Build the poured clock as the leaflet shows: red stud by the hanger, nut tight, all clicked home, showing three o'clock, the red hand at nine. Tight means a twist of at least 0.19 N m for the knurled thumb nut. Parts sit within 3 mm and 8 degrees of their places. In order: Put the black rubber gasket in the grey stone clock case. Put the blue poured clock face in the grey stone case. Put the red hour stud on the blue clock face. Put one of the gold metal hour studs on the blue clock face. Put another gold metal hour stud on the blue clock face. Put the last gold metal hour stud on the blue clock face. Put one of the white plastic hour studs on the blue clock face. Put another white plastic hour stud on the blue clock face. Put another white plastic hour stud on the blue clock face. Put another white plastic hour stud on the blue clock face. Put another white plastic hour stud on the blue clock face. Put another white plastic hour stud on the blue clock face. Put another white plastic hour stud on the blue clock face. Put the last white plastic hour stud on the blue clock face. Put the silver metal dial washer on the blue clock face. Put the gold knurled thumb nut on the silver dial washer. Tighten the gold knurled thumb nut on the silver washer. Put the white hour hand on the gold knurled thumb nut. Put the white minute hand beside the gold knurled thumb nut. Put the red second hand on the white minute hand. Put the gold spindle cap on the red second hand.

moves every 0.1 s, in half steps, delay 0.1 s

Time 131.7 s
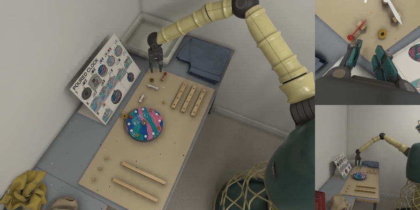C559 R488813510500600500400500492036e587687493

R473480444
R473496446
R478514459
R489522477
R495518490
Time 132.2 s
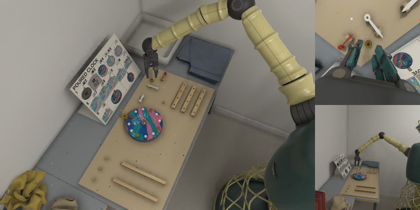C559 R483814500500600500400500492036e580685488

R498508496
R500500496
hold
hold
R502510498
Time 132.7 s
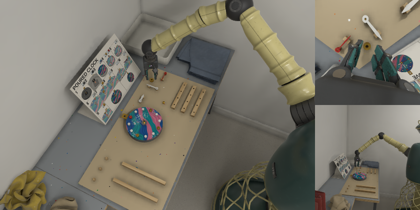C559 R483815499500600500400500492036e579686488

R504520498
R504532498
R502538498
R500534498
R498522498
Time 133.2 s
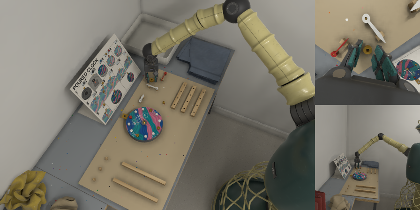C559 R483824499500600500400500493036e576690487

R500508498
hold
hold
hold
hold
hold
